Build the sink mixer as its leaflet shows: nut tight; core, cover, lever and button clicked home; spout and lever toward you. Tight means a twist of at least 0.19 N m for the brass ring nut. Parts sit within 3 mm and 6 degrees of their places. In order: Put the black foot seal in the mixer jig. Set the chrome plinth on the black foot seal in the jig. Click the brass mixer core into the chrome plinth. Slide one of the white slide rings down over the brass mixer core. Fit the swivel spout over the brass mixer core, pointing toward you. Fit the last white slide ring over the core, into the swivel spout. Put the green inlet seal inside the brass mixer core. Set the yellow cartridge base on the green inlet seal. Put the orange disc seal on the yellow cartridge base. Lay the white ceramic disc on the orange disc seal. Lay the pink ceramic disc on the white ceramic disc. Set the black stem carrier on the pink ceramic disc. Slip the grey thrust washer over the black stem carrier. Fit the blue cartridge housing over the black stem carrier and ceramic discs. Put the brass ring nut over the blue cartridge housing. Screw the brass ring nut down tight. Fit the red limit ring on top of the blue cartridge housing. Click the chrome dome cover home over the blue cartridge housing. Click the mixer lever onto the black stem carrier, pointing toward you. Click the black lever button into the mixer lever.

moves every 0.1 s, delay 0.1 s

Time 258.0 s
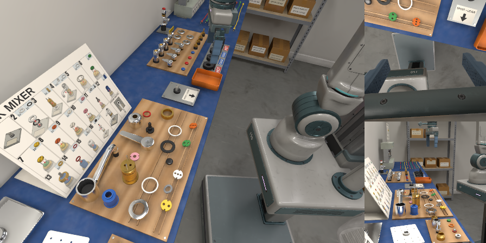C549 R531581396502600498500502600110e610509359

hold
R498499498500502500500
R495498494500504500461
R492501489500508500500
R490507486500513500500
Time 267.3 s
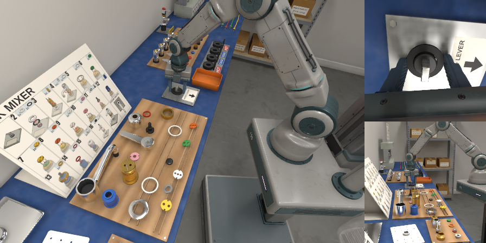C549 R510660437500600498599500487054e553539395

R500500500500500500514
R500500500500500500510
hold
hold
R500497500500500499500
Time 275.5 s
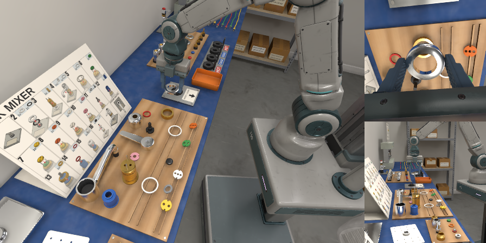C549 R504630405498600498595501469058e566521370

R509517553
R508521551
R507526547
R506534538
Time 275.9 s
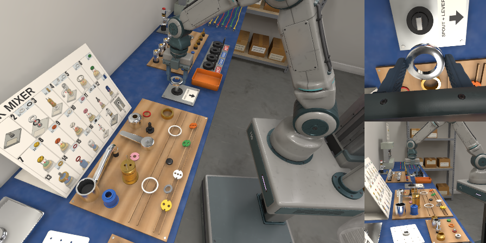C549 R508638428498600498595501469058e561527381

R505536526e488519525
R502531512
R501522503
R500515499
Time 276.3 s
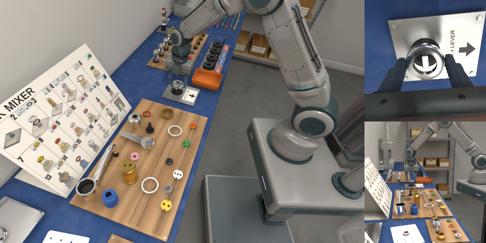C549 R510652437498600498595501469058e556535392

R500508499
hold
R500500500
hold
hold
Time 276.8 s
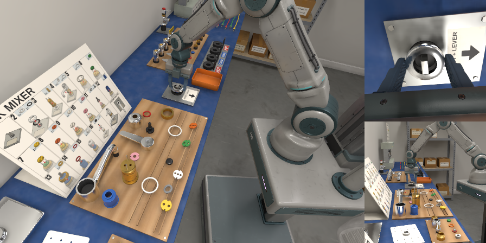C549 R510656437498600498595501469058e554537393

R500501500
R500502499
R500504499499500501500
R500505499
R500505500
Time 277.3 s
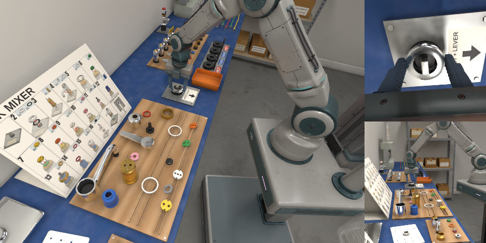C549 R510657437497600498595502469058e554537393

R499504499
R499504500
R500504500
R500504500
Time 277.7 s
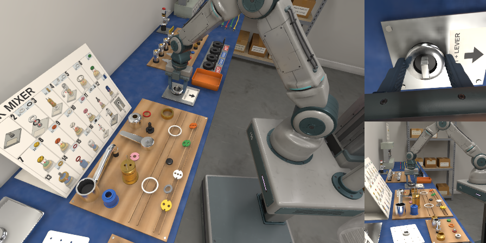C549 R510659437497600497595502469058e553538394

hold
hold
R500501500500500500515
R500501500500500500509
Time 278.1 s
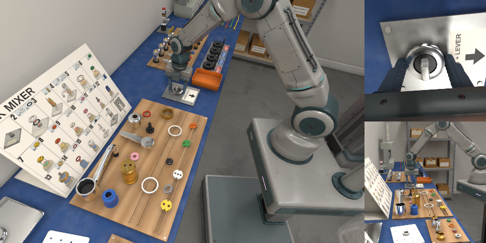C549 R510659437497600497595502469058e553539394

hold
hold
R500496500
R500488500
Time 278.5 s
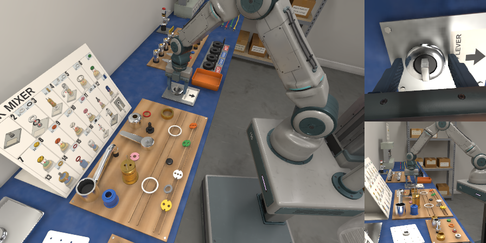C549 R510660437497600497595502469067e553539394

R499480495500499500500
R495473483500498500500
R491470471500497500492
R489472461500496500500
